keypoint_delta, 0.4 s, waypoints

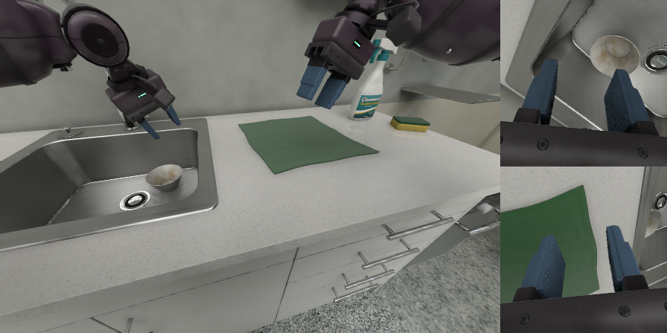R 125 76 335, -37 91 -16, -86 -40 -32, 42. L -204 149 376, 15 93 33, -73 33 -60, 47. Camera 1157, 0 58 81, 100 0 0

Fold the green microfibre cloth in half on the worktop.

R552519510516502501505513552 L558501500491498504520511455
